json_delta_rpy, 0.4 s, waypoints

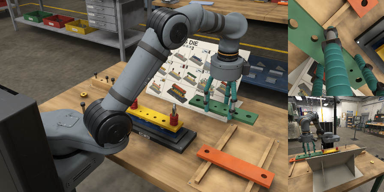R 493 -329 136, 1 -1 -100, -100 3 -1, 82. Base. Camera -294 -560 686, 69 50 -53, 57 -82 -3

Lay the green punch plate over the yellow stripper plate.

{"arm": {"position": {"x": -55.1, "y": 130.9, "z": 51.4}, "rotation": {"roll": 0.5, "pitch": 0.0, "yaw": 0.1}, "grip": 0.55}}
